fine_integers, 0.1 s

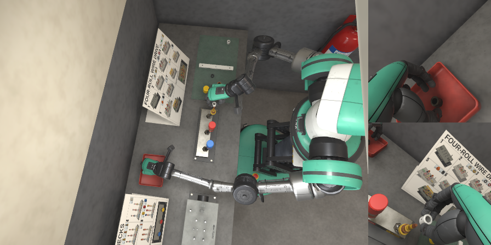R 459 -82 231, 0 0 -100, 100 0 0, 9, tips 15 34 124, 24 59 125, 7 59 125, -10 43 55, -22 42 51. L 729 215 37, 0 0 -100, -99 17 0, 37, tips 15 -21 124, 24 -73 125, 6 -73 125, -10 -41 66, -21 -40 59. Base. Camera 493 336 1281, 8 -28 -96, -99 -13 -5
45861,-8154,23088,-22214,-22149,-1,947,1490,3418,12414,2402,5851,12539,651,5880,12456,-975,4283,5545,-2182,4213,5060,72907,21543,3690,-20222,24017,7,3747,1470,-2051,12416,2429,-7286,12525,621,-7310,12507,-1015,-4067,6571,-2099,-3953,5913,0,0,0

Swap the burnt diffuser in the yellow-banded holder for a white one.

45850,-8149,23098,-22187,-22163,7,0,1627,5234,11740,2170,4764,12143,622,5110,12149,-994,4221,5599,-2112,4131,5137,72833,21482,6247,-20225,24025,20,3726,1483,-2089,12410,2426,-7293,12523,617,-7292,12518,-1016,-4065,6539,-2076,-3949,5909,8,3,-3
